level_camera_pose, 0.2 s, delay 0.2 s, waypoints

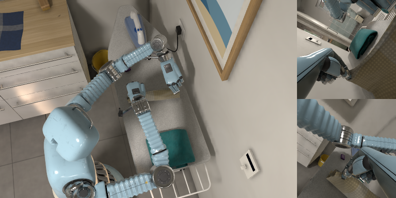R -91 1310 687, 0 100 0, -22 0 97, 0, tips 17 79 126, 19 93 127, 6 68 80, -10 65 58, -22 62 51. L 122 1308 729, 33 94 10, -24 -1 97, 0, tips 18 -81 126, 18 -96 127, 7 -71 80, -10 -64 58, -22 -62 51. Camera 2337, -1 89 45, 100 1 0
R477827422500600500478500597000t500500500i500500500m500500500r500500500l500500500 L531827432533594510476499597000t500500500i500500500m500500500r500500500l500500500

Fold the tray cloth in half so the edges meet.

R475819428500600500481500598000t501520491i504480492m500500496l501499500 L529819439543589512475499597000t500485493i504521492m500501496r499500500l501500500
